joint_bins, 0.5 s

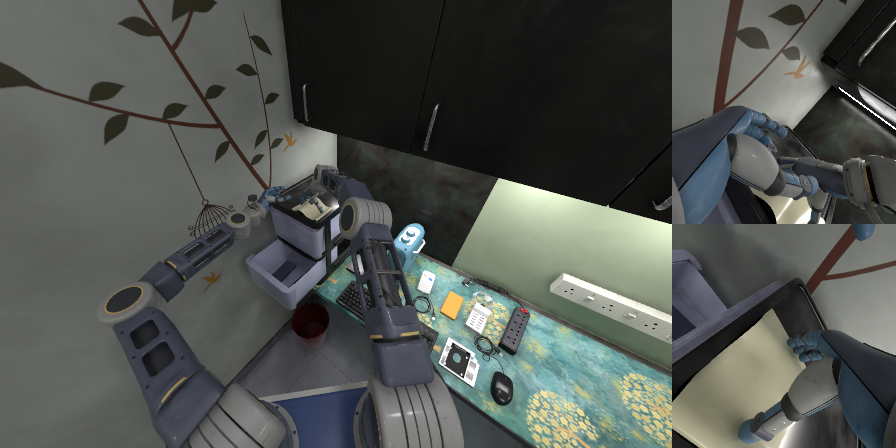R joints 2 65 23 42 -6 43 -42, 936 -9 421, 7 -13 -99, 71 70 -4, 81, tips 13 -15 101, 18 97 100, 3 98 101, -10 95 99. L joints 52 92 89 89 -19 -3 17, 891 88 532, 32 -95 0, -95 -32 0, 39, tips 13 -4 104, 13 -75 105, 5 -36 63, -8 -34 56. Torso joints 759. Camera 147 -10 999, 75 -10 -65, -13 -99 0

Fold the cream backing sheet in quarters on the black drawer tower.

129 126 128 132 128 125 128 255 128 126 127 128 130 127 128 126 129 128 130 127 128 128 128 128 128 128 128 123 128 128 128 128 128 128 128 128 128 128 128 128 128
